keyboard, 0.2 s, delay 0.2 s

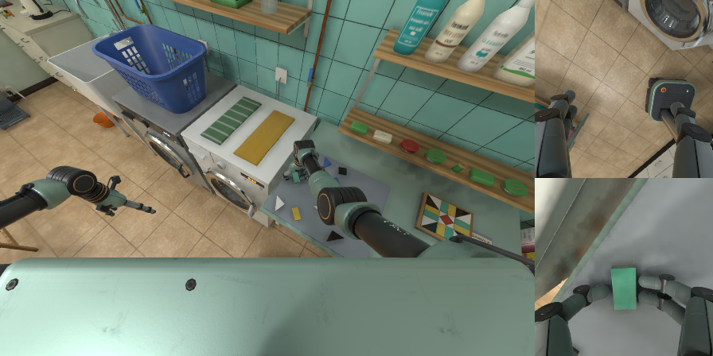R 146 791 453, 0 100 0, 99 0 17, 35, tips 0 -27 129, 12 26 131, -12 26 131. L -509 644 226, 0 100 0, 100 0 0, 126, tips 0 75 145, 12 -74 147, -12 -74 147. Base. Camera 801, 0 87 50, 100 0 0

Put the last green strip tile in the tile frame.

R> w1 x9 thumb 0 5 0 index 0 -5 0 middle 0 -5 0
